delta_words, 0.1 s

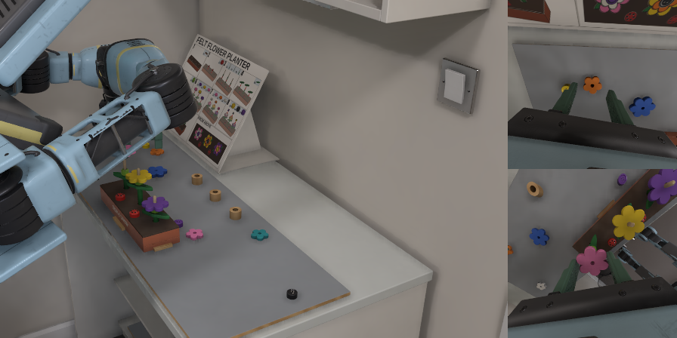R -292 629 1389, 0 100 0, 1 0 -100, 51. L -261 734 1676, 0 100 0, 34 0 -94, 54. Base. Camera 784, 1 44 90, 100 -1 0

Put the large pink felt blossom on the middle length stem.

R down 8 away 1 tipaway 0 close 5 L right 0 B500500500
